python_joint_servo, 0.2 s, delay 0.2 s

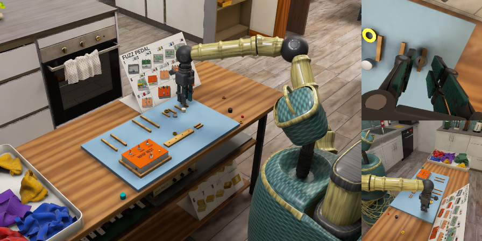R joints 139 26 43 86 -45 -78 35, 801 -161 62, 0 0 -100, 3 -100 0, 30. Torso joints 280. Base. Camera -419 999 1080, 60 -56 -57, -68 -73 0
arm.servo_j([2.420, 0.451, 0.756, 1.506, -0.785, -1.356, 0.612])
arm.gripper.move(0.030)
torso.move(0.280)
base.move(0.000, 0.000, 0.000)

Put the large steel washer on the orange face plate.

arm.servo_j([2.408, 0.452, 0.744, 1.523, -0.793, -1.326, 0.614])
